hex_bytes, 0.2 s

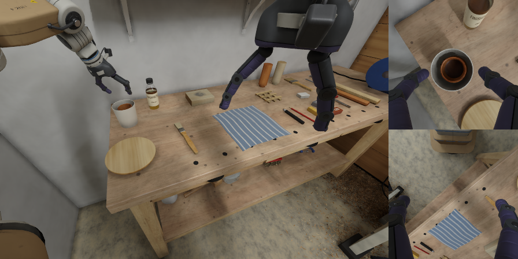R 122 141 215, 0 100 0, -91 0 41, 126, tips 0 -74 146, 0 74 147. L -312 292 598, 10 91 40, 99 -4 -16, 75, tips 0 46 146, 0 -45 147. Camera 460, 0 64 77, 100 0 0

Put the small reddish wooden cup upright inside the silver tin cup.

7FB8038028008008000008008008008008008008188067C58008008005DD800800800800800800
